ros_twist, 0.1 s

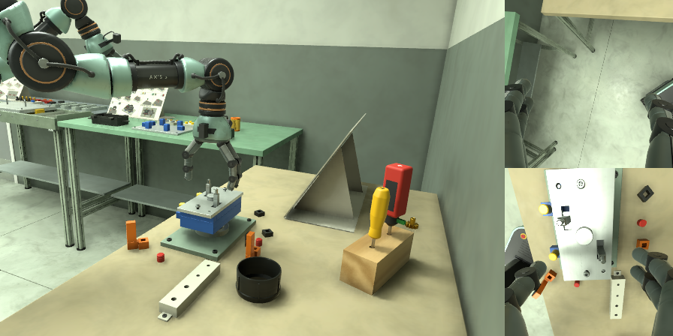R 569 -224 155, -1 0 -100, 62 -78 -1, 100, tips 0 -59 146, 12 58 147, -12 58 147. L 462 261 340, 47 0 -88, -62 -71 -33, 126, tips 0 75 145, 12 -74 147, -12 -74 147. Base. Camera 253 -966 418, 48 83 -28, 87 -49 5

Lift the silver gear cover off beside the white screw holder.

right_twist: {linear: {x: 0.031, y: 0.063, z: -0.061}, angular: {x: 0.00, y: 0.00, z: 0.00}}
right_gripper: {position: 0.100}
right_thumb: {thumb_x: 0.000, thumb_y: 0.000, thumb_z: 0.000}
right_index: {index_x: 0.000, index_y: 0.000, index_z: 0.000}
right_middle: {middle_x: 0.000, middle_y: 0.000, middle_z: 0.000}
left_twist: {linear: {x: 0.000, y: 0.000, z: 0.000}, angular: {x: 0.00, y: 0.00, z: 0.00}}
left_gripper: {position: 0.126}
left_thumb: {thumb_x: 0.000, thumb_y: 0.000, thumb_z: 0.000}
left_index: {index_x: 0.000, index_y: 0.000, index_z: 0.000}
left_middle: {middle_x: 0.000, middle_y: 0.000, middle_z: 0.000}
cmd_vel: {linear: {x: 0.000, y: 0.000}, angular: {z: 0.00}}
